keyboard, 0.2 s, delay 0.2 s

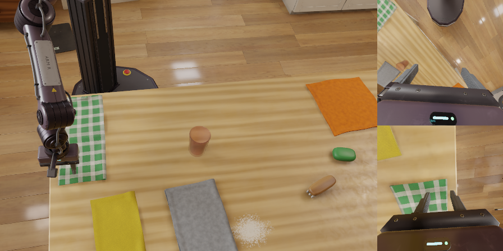R -290 1073 578, -2 100 0, -99 -2 -16, 50. L 163 672 1055, 0 100 0, 55 0 83, 110. Camera 1101, 8 80 59, 100 -10 0

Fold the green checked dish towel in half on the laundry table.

R> f3
